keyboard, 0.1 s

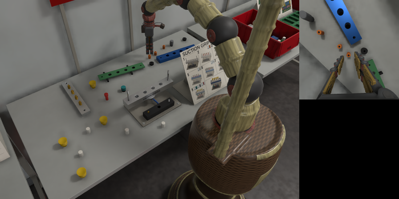R -7 944 1346, 1 100 -1, 0 -1 -100, 37. Base. Camera 1018, -1 72 69, 100 1 0

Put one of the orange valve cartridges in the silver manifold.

> f2 w1
